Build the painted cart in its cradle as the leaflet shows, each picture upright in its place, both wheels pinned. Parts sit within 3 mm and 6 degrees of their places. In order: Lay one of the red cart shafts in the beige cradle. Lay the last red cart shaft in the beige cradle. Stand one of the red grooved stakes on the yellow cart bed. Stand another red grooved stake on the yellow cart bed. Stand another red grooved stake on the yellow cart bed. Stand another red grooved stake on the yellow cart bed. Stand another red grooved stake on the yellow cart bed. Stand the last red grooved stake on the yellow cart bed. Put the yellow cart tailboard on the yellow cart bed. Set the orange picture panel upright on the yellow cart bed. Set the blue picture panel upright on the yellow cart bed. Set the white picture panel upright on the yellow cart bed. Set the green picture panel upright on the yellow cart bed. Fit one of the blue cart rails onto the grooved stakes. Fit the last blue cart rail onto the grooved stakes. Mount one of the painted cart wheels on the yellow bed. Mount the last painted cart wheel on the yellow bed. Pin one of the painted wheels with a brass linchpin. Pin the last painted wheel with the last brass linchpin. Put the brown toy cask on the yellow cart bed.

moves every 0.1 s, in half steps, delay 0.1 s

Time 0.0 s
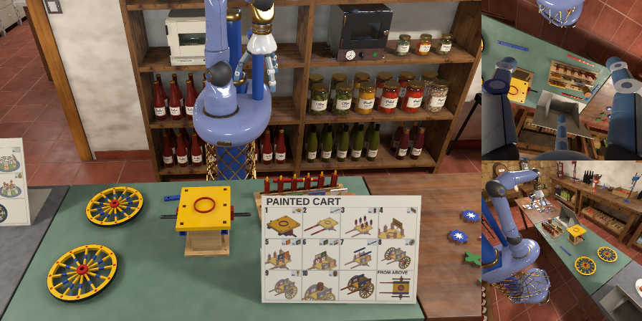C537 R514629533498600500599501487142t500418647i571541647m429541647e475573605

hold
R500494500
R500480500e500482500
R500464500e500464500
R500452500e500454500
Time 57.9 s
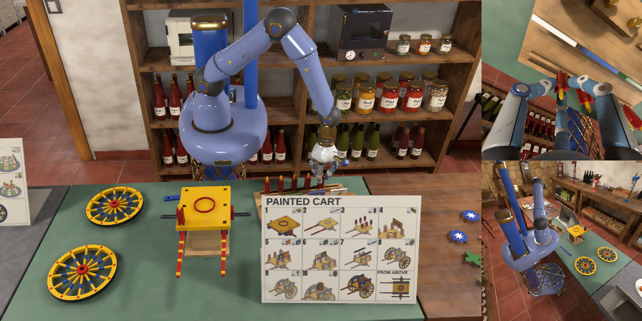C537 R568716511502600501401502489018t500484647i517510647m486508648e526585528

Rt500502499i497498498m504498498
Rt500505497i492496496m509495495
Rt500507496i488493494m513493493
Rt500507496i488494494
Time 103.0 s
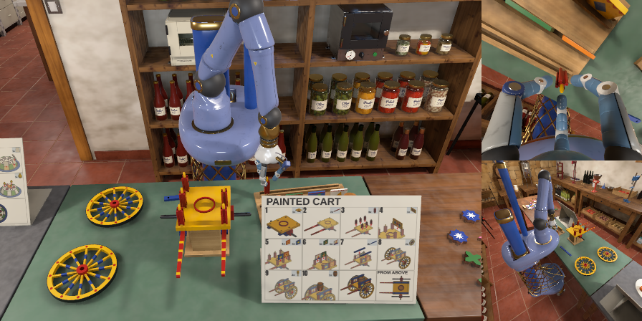C537 R518714505501600501401501489034t500475646i522513647m478512647e503572519

R501518502
R500510500
hold
hold
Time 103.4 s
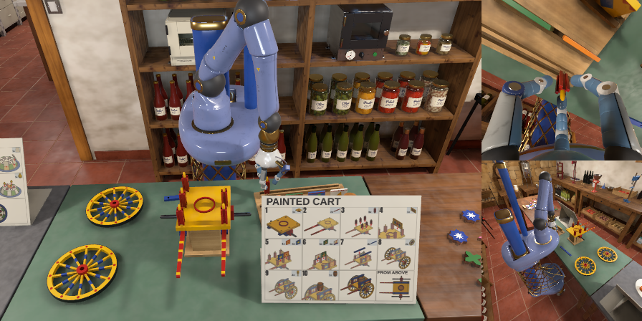C537 R518716505501600500401501489034t500475646i522513647m478512647e505574518

hold
Rt500502500i497499500m502499500
Rt500504500i495497500m504498500
hold
Rt500504500i495497500m504497500
Rt500504500i495497500m504497500
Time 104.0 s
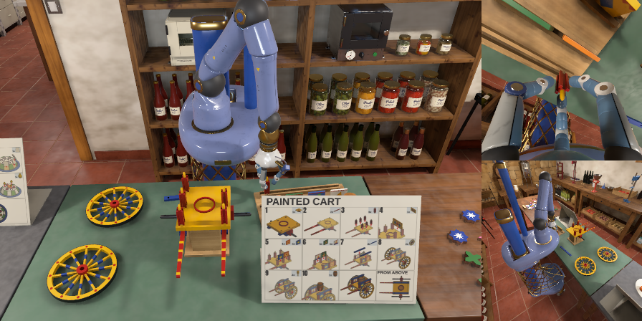C537 R518716505501600500401501489026t500479646i518510647m482511647e505574518

Rt500504500i495497500m504497500
Rt500504501i495497500m505498500
Rt500504500i500500499m500501499
Rt500504500m500501499
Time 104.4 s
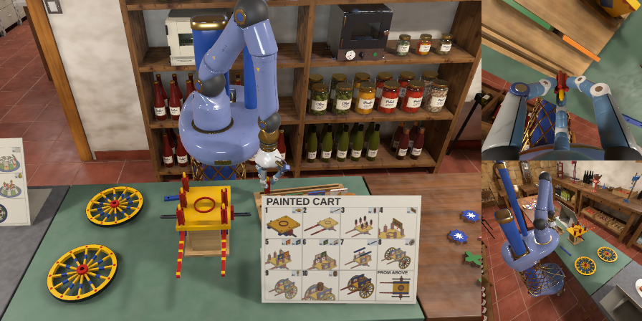C537 R518716505501600500401501489018t500483647i515508648m484508647e505574518

Rt500505500i500501499
Rt500502499i494497498m506497498
Rt500504497i489495496m510495496
Rt500506496i486492494m513493494
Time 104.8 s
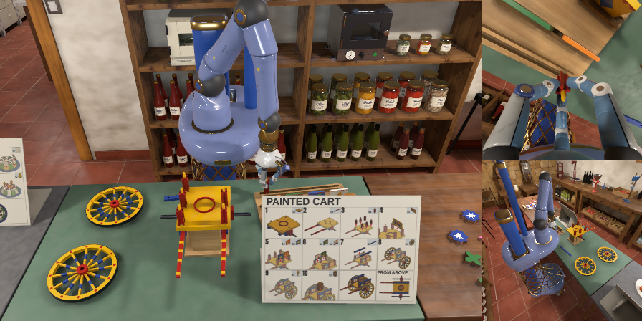C537 R518716505501600500401501489015t500487646i514507647m484508646e505574518

Ri487494494
Rm512495495
R500500500
hold
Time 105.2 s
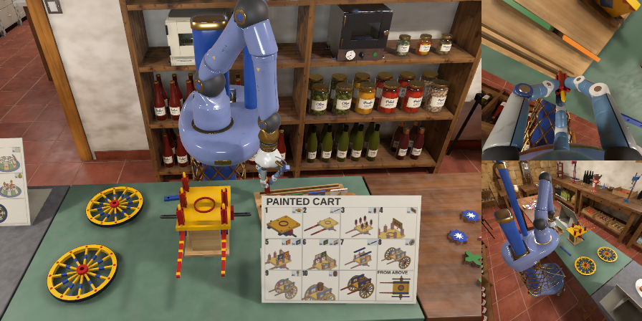C537 R518716505501600500401501489014t500488645i514506647m485507646e505574518

R501502502
R501498502
R500486500
R500470500
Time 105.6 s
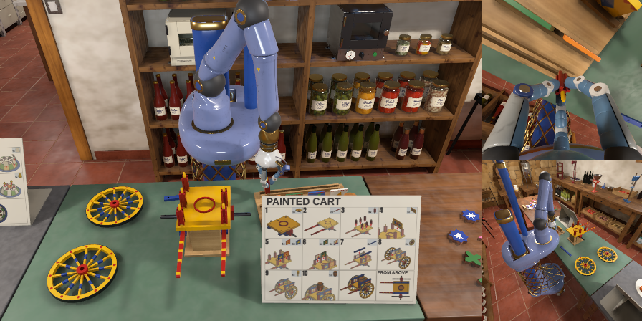C537 R519716505501600500401501489013t500488645i514506647m485507646e505573519

R500460500
R498458501
R498474501
R500490500
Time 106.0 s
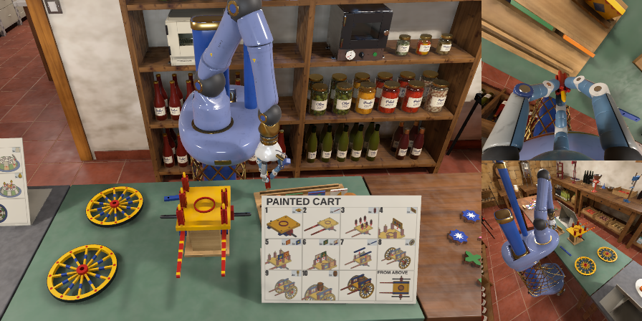C537 R519708505501600500401501489013t500488645i514506647m485507646e499568524

hold
hold
R483484485
R466464465501502502500
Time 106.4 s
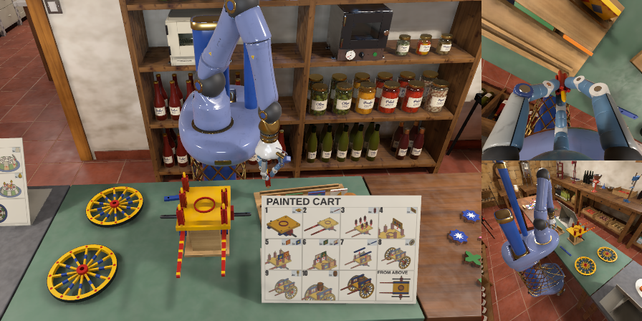C537 R517706504501600500401501489013t500488645i514506647m485507646e497567524

R449446452500504504500
R438438447500504504500
R438432442499504506500
R437430438499506506500t500504498i487495493m513496494
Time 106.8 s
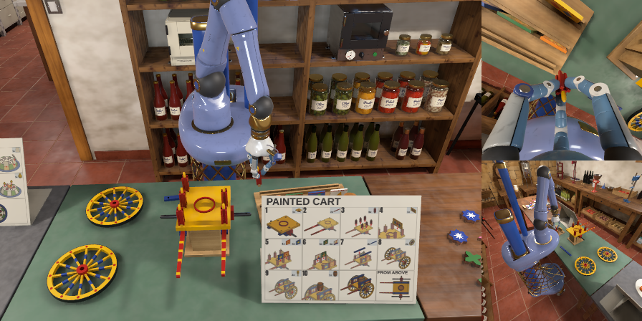C537 R507695495499600501400499491013t500488645i514506647m485507646e484562530

R435430434499506506500
R432432434500504507500
R433436438500504507500
R442446445499506506500
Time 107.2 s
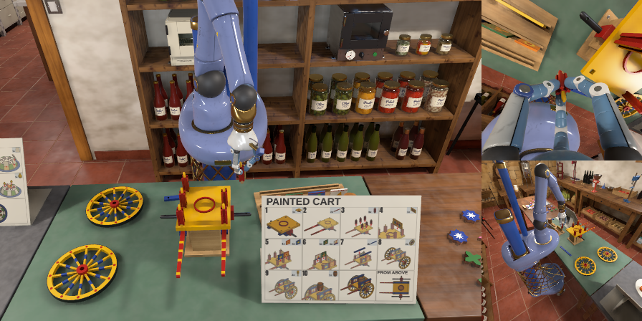C537 R492681482496600500400496495013t500488645i514506646m485507646e476559535

R456478459499504506500
R472512475
R488518489
Rt500501500i488498495
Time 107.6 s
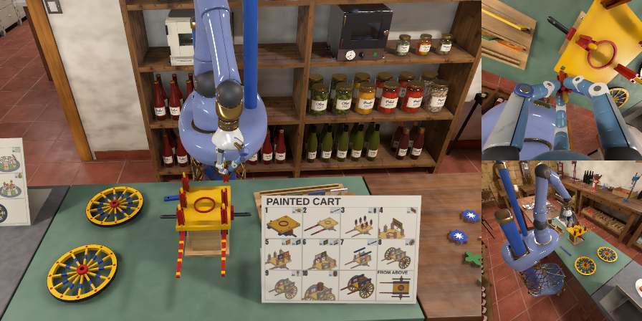C537 R484678475493600500400493497010t500490644i513504645m486506646e476560533

R500500500i487499495
Rm513496494
R500502500500502500500
R501504502501508502500
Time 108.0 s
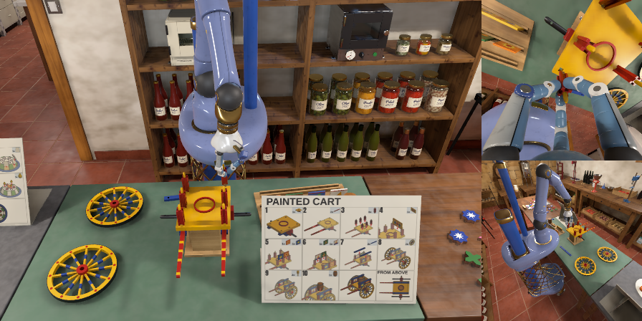C537 R484678475493600500400493497010t500489645i513504646m486506646e476560532

R501506502502512503500
R502508499502514503500
R502506499502512503500
R501506497501508502500
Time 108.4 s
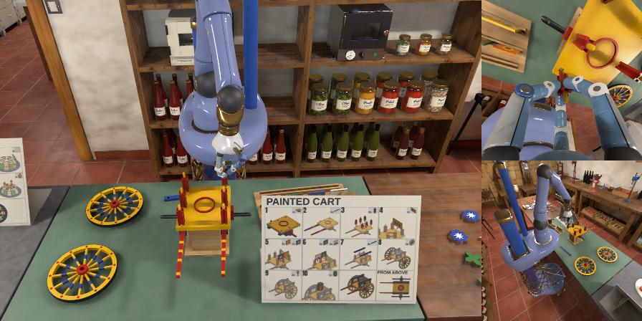C537 R484680475491600502401491506010t500489645i513504646m486506646e477561530

R501506497
R501506497
R500504500t500501500i486499494
R498504501
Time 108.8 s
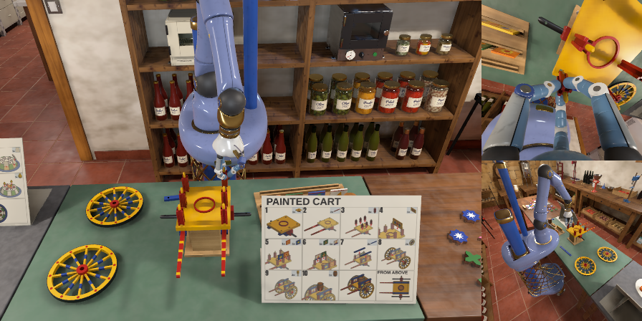C537 R484681475491600503401491508010t500489645i513504646m486506646e478561529

R498506501m513496493
R499506498
R499506498
R500512500
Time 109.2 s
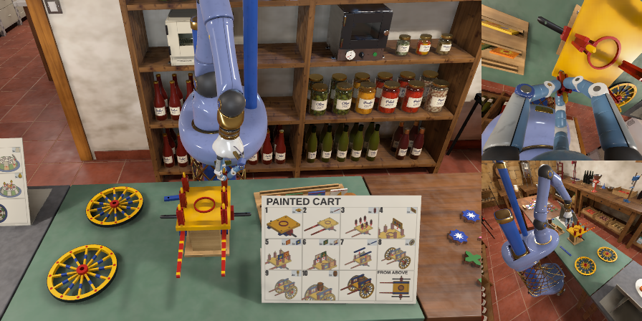C537 R484682474491600503401491508010t500489645i513504646m486505645e478561528

R501516502m513497494
R500518500
R498518501t500501499m513498495
hold
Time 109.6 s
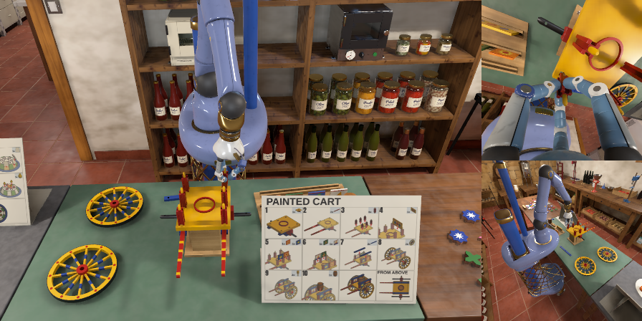C537 R484684474491600503401491508010t500489645i512504645m486504644e479562526

R498508501m513499495
Rt500501500
hold
R498504501
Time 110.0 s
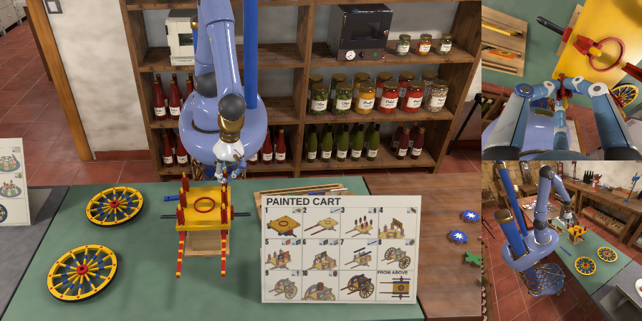C537 R484684475491600503401491508010t500489645i512504645m486504645e479562526

R498494501
R498486501
R498488501
R499494503t500500499
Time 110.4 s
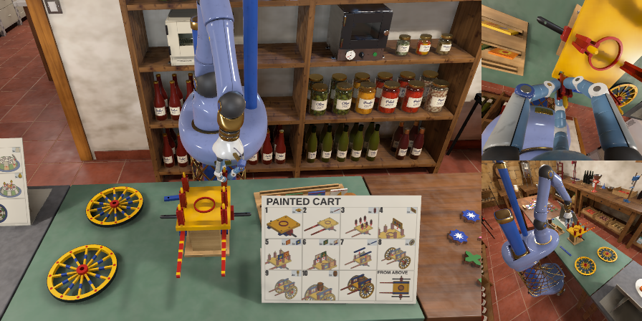C537 R484682475491600503401491508010t500489645i512505646m486505645e478561528

hold
Rm514499495
Rt500505498i489496495m511497496
R500500500500496496500
R499500498497490492500t500504498
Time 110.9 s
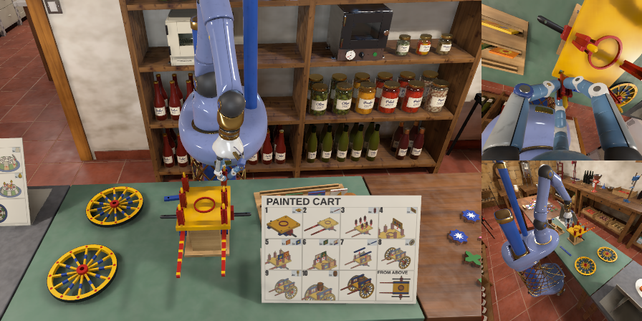C537 R484682475491600503401491507010t500490644i513504646m486505646e478561528

R497498499496488493500
R498498501496490493500
R500502500497494495500i488497494
R500506500m511498495
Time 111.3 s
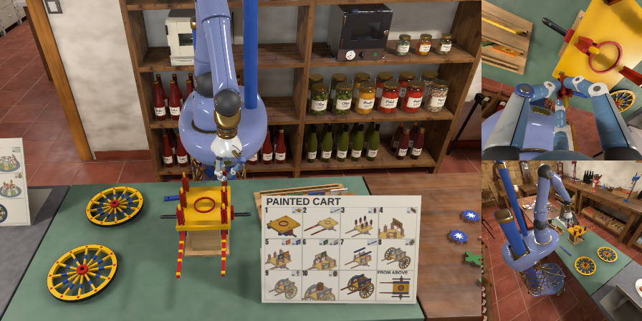C537 R484682475496600499400496500010t500490644i513504646m486505646e476560530

R500506500
R501504502
R500504500
R500504500
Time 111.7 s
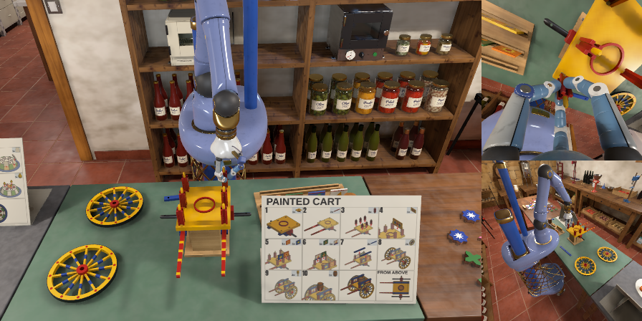C537 R484684475497600499400497500010t500490644i513504646m486505646e476561529

R500506500t500502499
R500506500m512498495
R500508500
R500510500
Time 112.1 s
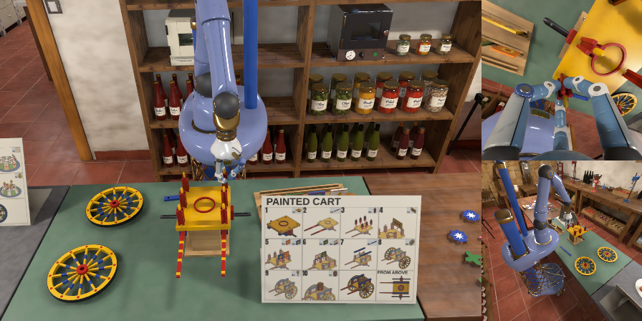C537 R484685475497600499400497500010t500490644i513504646m486505646e477561528

R501512502
R501512502i487498494
R500508500
hold
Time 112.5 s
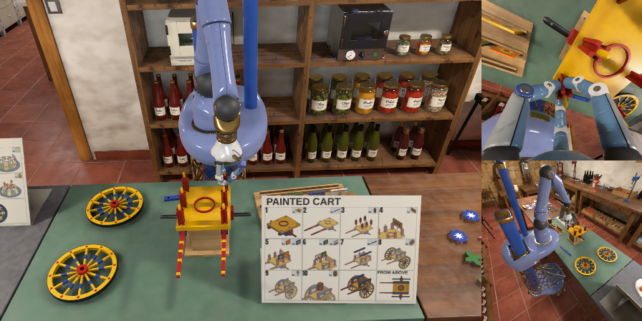C537 R484687475497600499400497500010t500490644i513505646m486505645e477562526

hold
Ri490498496m509499496
Rt500501500i497499499m503500499
Rt500499500i501500500m499500500
Rt500498500i501501500m499501500
Rt500498500i501501500m499501500
R500500500t500497500i501502500m498502500
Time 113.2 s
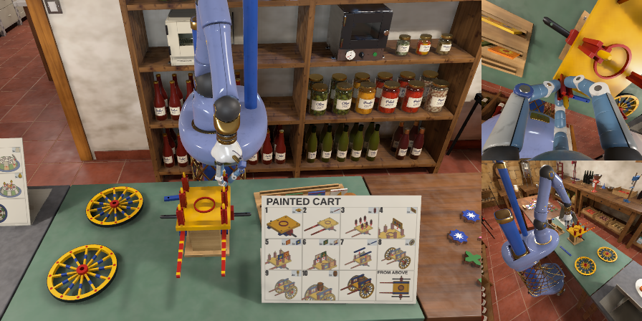C537 R484687475497600499400497500014t500488644i515505646m484505646e477562526

Rt500496500i503503500m497502500
Rm497502500
Rt500496501m499502500
Rt500496501i501502500
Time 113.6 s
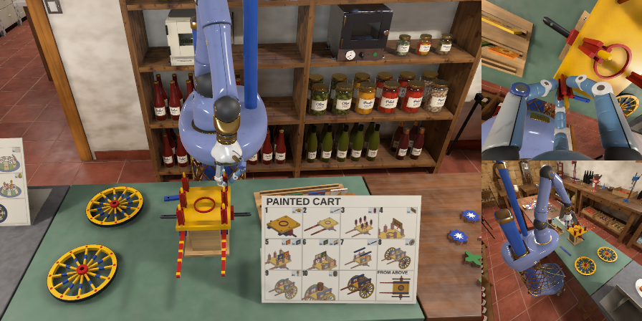C537 R484687475497600499400497500021t500484645i518508646m481508646e477562526

R500494500t500496502i501502500m501502501
R500472500t500497501m500502501
R503450501502496499500t500498501i500502500
R512446500502486499500m500501500
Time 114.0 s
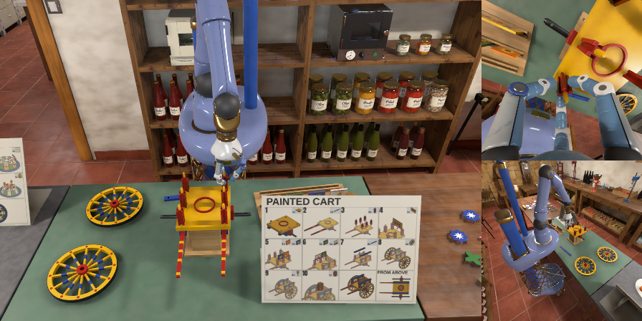C537 R484682475497600499400497498025t500480646i518510646m482510647e476560531

R522458498502476499500t500499500
R531484497503468501500
R536510497503464501500t500499500
R535524499502462499500
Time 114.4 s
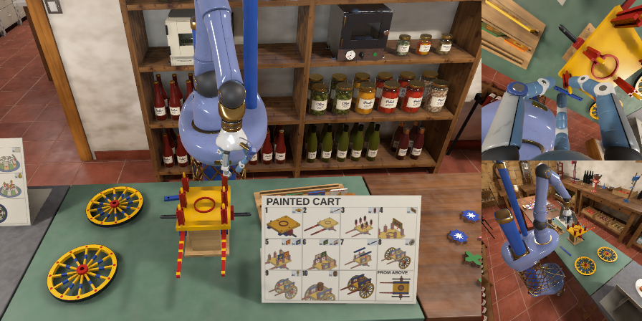C537 R491679474497600500404497473026t500479646i518511646m482510646e476560532

R536526501502462499500
R536522501502462499500
R535522499502462499500
R534522498501462497500
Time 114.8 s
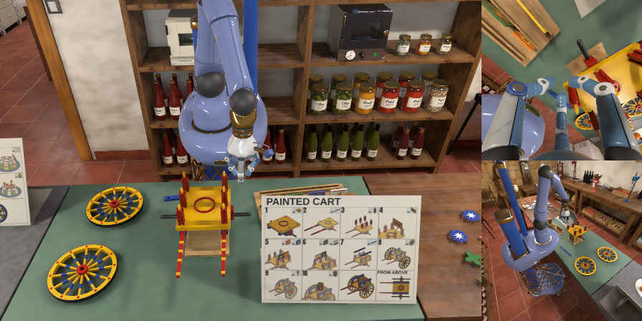C537 R498683474497600501413498450026t500479646i518511646m482510646e479562527

R535524499501462497500e506510472
R537524503502462499500
R537524503502464499500
R539524502501462497500
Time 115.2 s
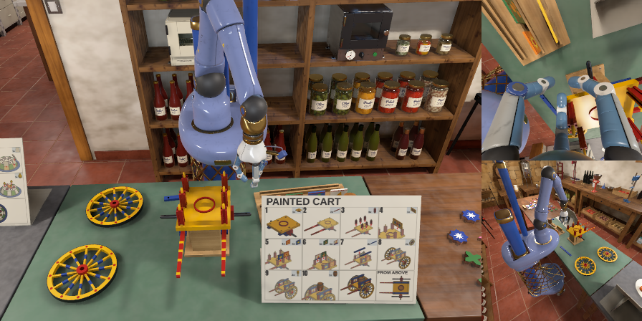C537 R506688474498600501430499428026t500479646i518511646m482510646e482564521

R540524503501462497500
R539526502499462498500
R538528500500462500500
R535528499502464499500
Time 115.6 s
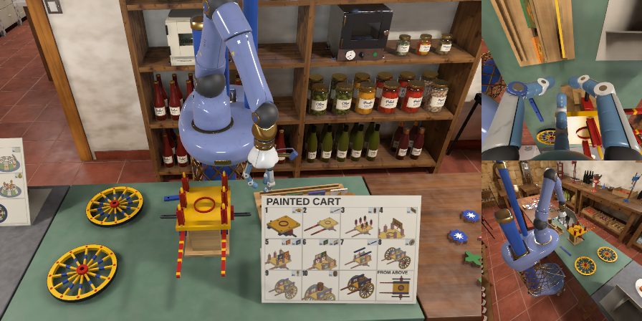C537 R514694474498600501453500412026t500479646i518511646m482510646e485568515

R533526500501464497500
R535524499501462497500
R536524501502462499500
R535524499500462500500
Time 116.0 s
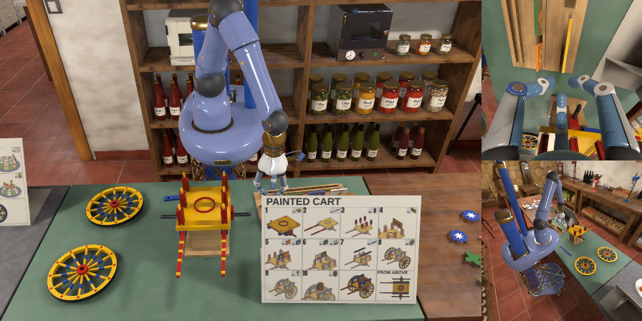C537 R523700473498600502483502402026t500479646i518511646m482510646e489572509

R533524500499462498500
R536526501501464497500
R533532500501468497500
R528542499499478498500
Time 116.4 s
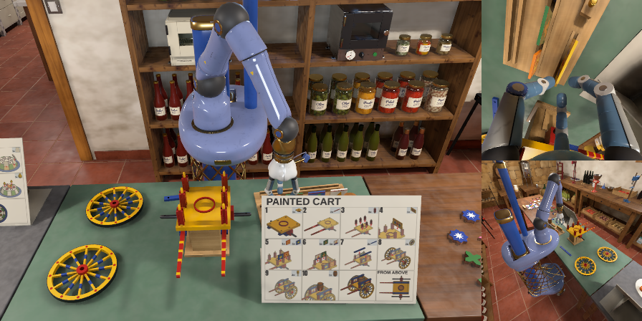C537 R529705473499600502506502400026t500479646i518511646m482510646e493577504

R520548502500488500500
R510532501500494500500
R502512499
R498500501
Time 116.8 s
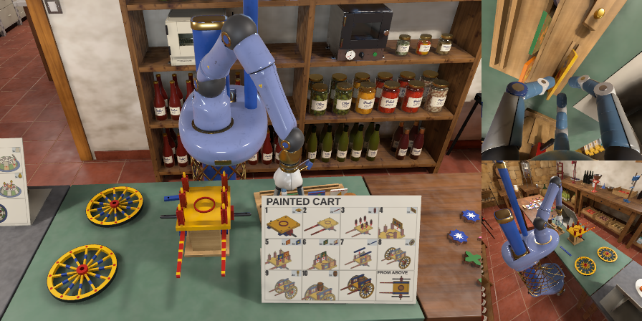C537 R532712473499600502512502401026t500479646i518511646m482510646e497582501

hold
R500502500
R498514497
R498526497
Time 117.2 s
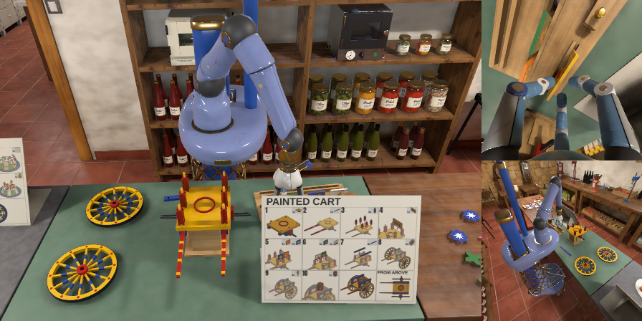C537 R532713473499600502512502401026t500479646i518511646m482510646e497583500

R497528499
R497522499
R497516499
R497514499
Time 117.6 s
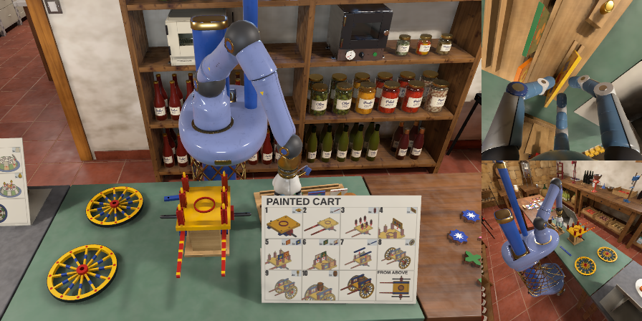C537 R531719473499600502512502401026t500479646i518511646m482510646e499586498

hold
hold
hold
Rt500504500i496498500m504498500
hold
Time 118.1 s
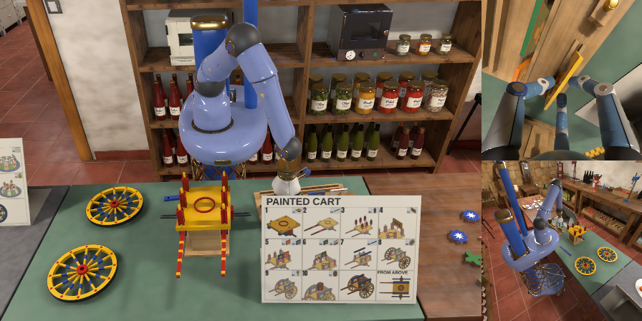C537 R531720473499600502512502401025t500480646i517510646m482510646e499586498

Rt500504500i496497500m504498500
Rt500504500i496497500m504498500
Rt500504500i496497500m504498500
Rt500504500i496498500m504498500
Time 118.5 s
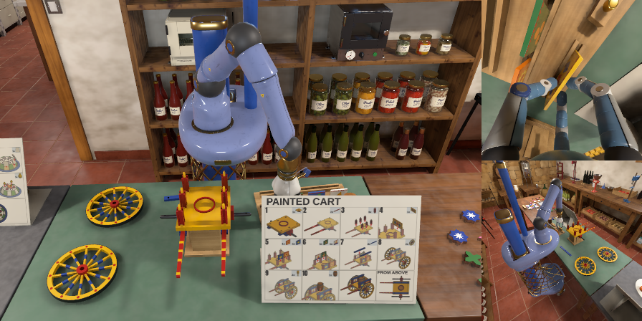C537 R531720473499600502512502401013t500485646i513507647m487507647e499586498

Rt500504500i496498500m504497500
Rt500499500i496497500m504497500
Rt500499500i496497500m500499500
Ri495497500
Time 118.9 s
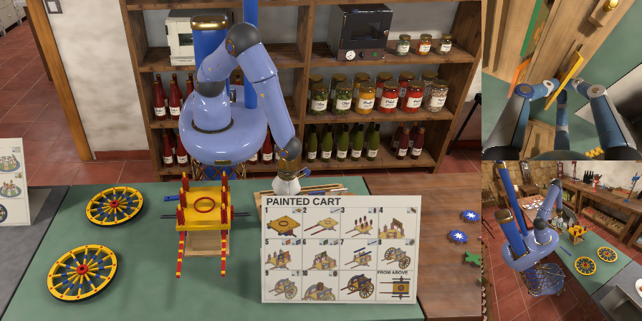C537 R531720473499600502512502401008t500485647i509505647m490506647e499586498

Ri495497500
Rt500506497i493496495m508496496
R500494500t500512494i488492490m515492491
R500482500t500516492i483489486m520489487
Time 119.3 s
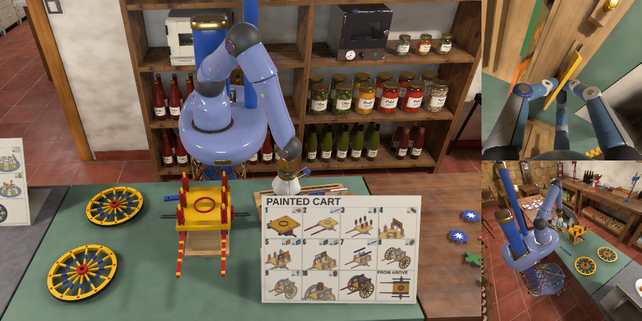C537 R531719473499600502512502401003t500486646i505504646m492504646e499586498

R500470500
R498462501i484490488
R497468499
hold
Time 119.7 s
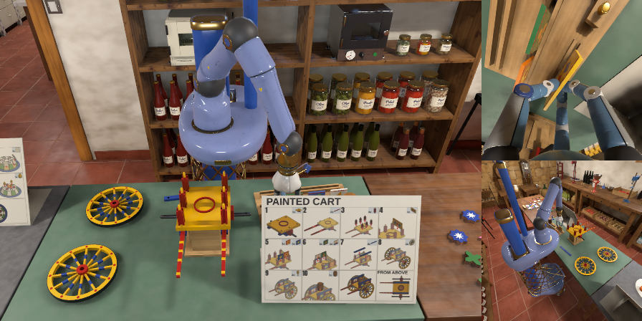C537 R531713473499600501512501401002t500487646i505504645m494504645e496582501

R500496500
hold
hold
R483482511502500499500
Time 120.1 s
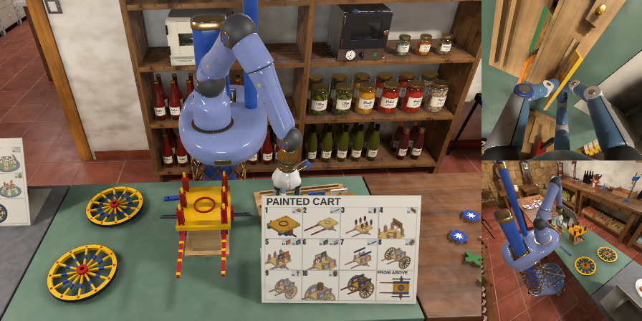C537 R531712473499600502512502401002t500487646i505504645m494504645e496581501

R463462521504502500500
R443444529506502501500
R435436532509502504500
R428430529511502503500
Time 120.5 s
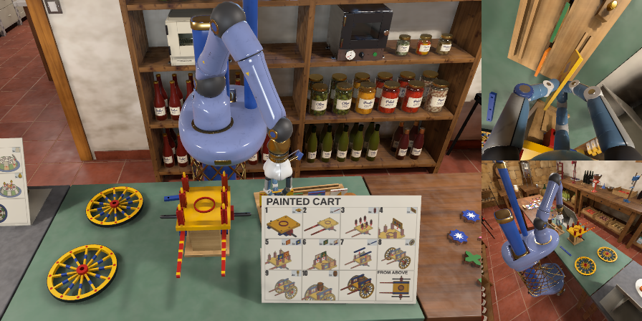C537 R519700479499600506510506401001t500487646i505504645m494504645e486572508

R426428525511502503500
R427428522512502504500
R428428517512504504500
R423430513512504504500
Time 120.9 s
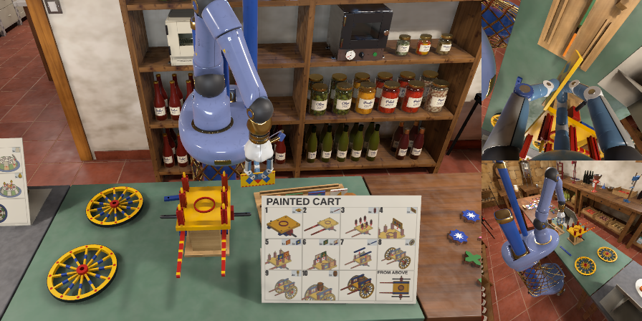C537 R505686484498599512508512401001t500487646i505504645m494504645e475563522

R416434510514502503500
R415438499515502505500
R414438483515504505500
R418442467516504507500
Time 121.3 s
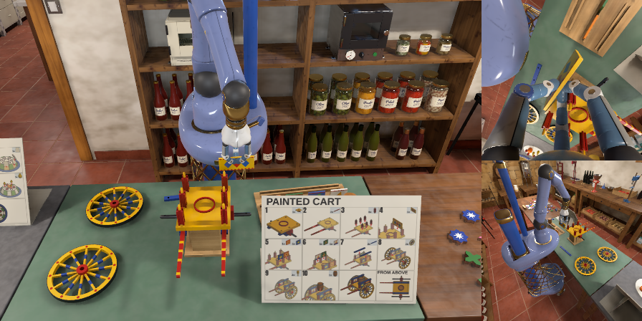C537 R488672485497598521506521402001t500487646i505504645m494504645e470559532

R421446453516504507500
R425454441516504507500
R431466439515504505500
R450496451510502505500e475522445
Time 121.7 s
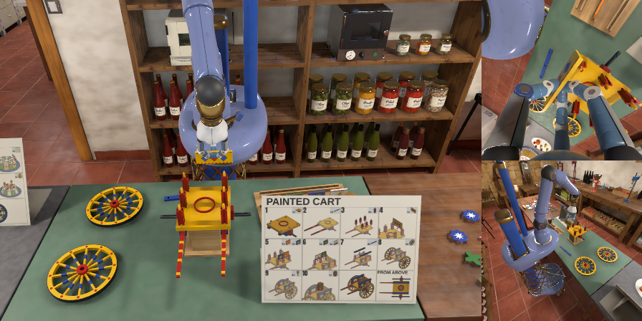C537 R470662473495594532502533405001t500487646i505504645m494504645e465562525

R472520470507500503500
R487518487504500502500
R495506496
hold
